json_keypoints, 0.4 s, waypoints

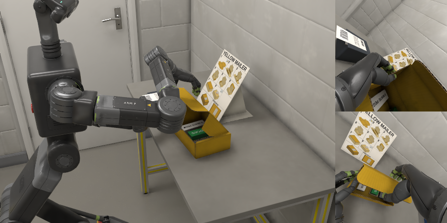R 490 8 1037, 9 0 -100, 100 1 9, 60, tips 18 13 124, 21 87 125, 4 88 126, -13 88 122, -27 89 109. L 506 122 938, 98 -19 5, -19 -98 -5, 0, tips 16 -38 124, 21 -52 126, 4 -51 124, -11 -50 120, -27 -49 110. Base. Camera 24 -1335 1802, 24 82 -51, 96 -29 -3
{"right": {"points": [479.3, 7.3, 1156.7, 450.3, 7.3, 1033.7, 529.5, 8.2, 1040.7], "thumb": [18.5, 12.8, 124.5], "index": [21.0, 87.2, 125.5], "middle": [3.8, 87.7, 125.5], "ring": [-12.5, 87.6, 122.1], "little": [-27.5, 89.4, 109.1]}, "left": {"points": [388.7, 144.3, 932.2, 504.6, 111.9, 937.4, 508.3, 131.5, 938.4], "thumb": [16.4, -37.8, 124.2], "index": [20.9, -51.8, 125.5], "middle": [4.4, -51.4, 124.3], "ring": [-11.4, -50.1, 120.0], "little": [-27.3, -49.3, 109.6]}, "base": [0.0, 0.0, 0.000]}

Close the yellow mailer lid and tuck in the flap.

{"right": {"points": [490.0, 10.0, 1170.7, 458.7, 8.3, 1047.2, 543.7, 12.7, 1055.2], "thumb": [15.0, 6.9, 124.5], "index": [21.0, 86.9, 125.5], "middle": [3.8, 88.0, 125.1], "ring": [-12.5, 87.8, 122.1], "little": [-27.1, 88.9, 108.6]}, "left": {"points": [388.6, 145.0, 931.2, 504.3, 112.1, 936.8, 508.1, 131.7, 937.7], "thumb": [18.0, -55.9, 117.2], "index": [20.5, -44.3, 122.2], "middle": [4.8, -47.7, 122.1], "ring": [-11.2, -47.7, 119.1], "little": [-27.3, -49.8, 109.6]}, "base": [0.0, 0.2, 0.000]}
